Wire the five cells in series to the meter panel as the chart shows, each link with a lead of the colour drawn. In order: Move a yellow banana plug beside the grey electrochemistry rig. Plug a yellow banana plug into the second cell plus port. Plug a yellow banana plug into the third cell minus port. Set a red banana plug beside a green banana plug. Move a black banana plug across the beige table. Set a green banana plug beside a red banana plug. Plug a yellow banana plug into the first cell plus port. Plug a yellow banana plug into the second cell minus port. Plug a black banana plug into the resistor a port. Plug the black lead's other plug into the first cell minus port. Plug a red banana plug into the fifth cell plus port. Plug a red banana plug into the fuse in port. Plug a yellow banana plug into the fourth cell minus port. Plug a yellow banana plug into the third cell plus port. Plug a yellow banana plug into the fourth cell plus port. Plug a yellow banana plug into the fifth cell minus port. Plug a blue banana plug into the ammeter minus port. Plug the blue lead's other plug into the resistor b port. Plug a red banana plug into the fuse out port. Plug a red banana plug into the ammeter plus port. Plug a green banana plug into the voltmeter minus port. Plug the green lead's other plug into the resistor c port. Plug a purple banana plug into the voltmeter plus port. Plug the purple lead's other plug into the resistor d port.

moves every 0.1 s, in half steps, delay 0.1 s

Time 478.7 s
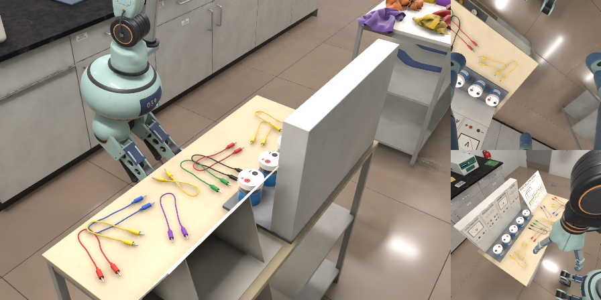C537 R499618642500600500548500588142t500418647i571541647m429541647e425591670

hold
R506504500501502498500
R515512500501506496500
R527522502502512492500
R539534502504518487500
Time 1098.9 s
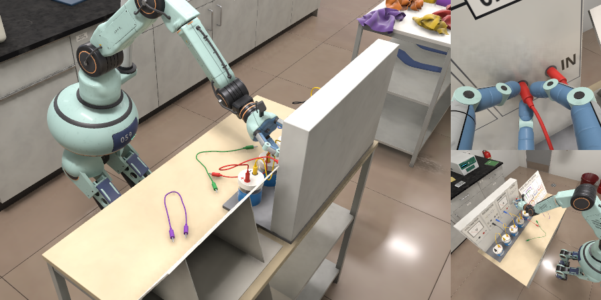C537 R544690498560526425435570472016t500483644i513507644m486509645e451617582

R485474529499486518500
R484476524497484524500t500499501i502501501m499501501
R484482518496484526500t500497501i504502502m497501501
R490492512497488516500t500497502i505503503m496502502
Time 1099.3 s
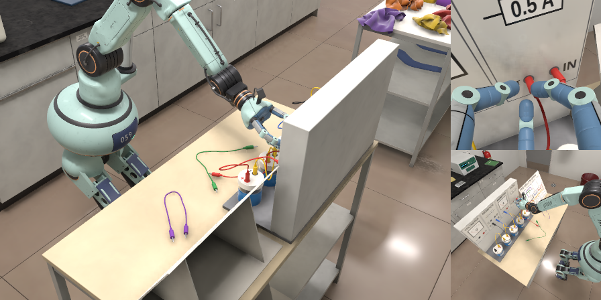C537 R541686504563535431428558463018t500482645i514508644m486509645e445610585

Rt500497501m496502501
Rt500498501m497501501
hold
R499496502499500502500i499500500
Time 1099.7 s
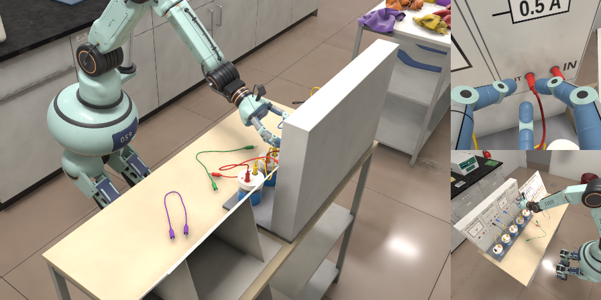C537 R541685504564536432427556461026t500479646i518510647m482510646e444609586

R491488508498492512500t500504499i495497498m504498499
R485480516495484524500t500500501i499500500m499500500
R480478519494480527500t500503499i496498499m504498499
R477482520494478527500t500499501i502501501m499501501
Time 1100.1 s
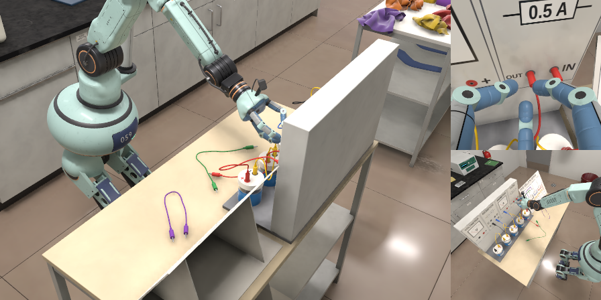C537 R538682507565543437424544452022t500480647i515509646m483510646e439606588

R476488518494480527500
R476490518494480527500
R476492518494478525500m499500500
R476498518494478525500
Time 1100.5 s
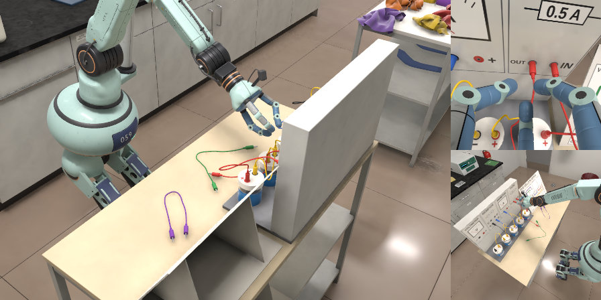C537 R533680512565553445426527439024t500480647i517510646m483510647e433602591

R474502517494478527500
R471504518494478527500
R472506516496478526500
R474506517496478526500
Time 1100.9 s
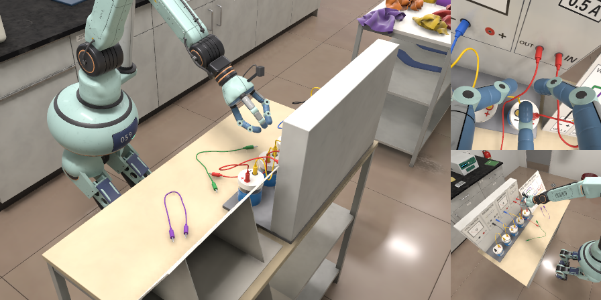C537 R527681516561563453433509426024t500480647i517510647m482510646e429599593

R474508517496478526500
R472510516496476526500
R474510517499476525500
R476510518499476525500
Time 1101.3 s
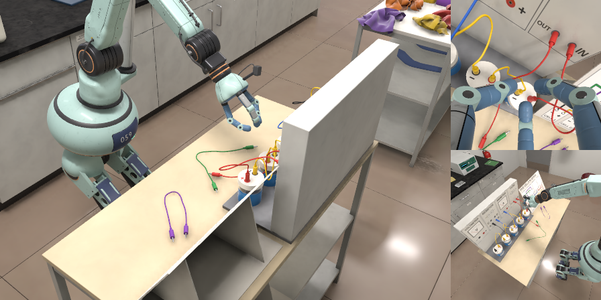C537 R521683520556573461447496415024t500480647i517510647m482510646e427598595

R476514516499476525500
R479514514499476525500
R479514513499474525500
R479512513499474525500
